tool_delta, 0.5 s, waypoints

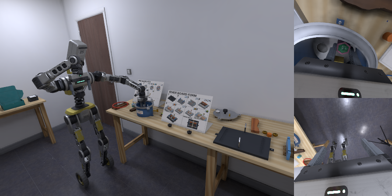R -475 262 1017, 0 100 0, -63 0 -77, 110. L -94 642 1546, 0 100 0, 65 0 76, 37. Base. Camera 699, -3 33 94, 100 9 0

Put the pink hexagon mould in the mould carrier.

R500500500 L500500510500500501490
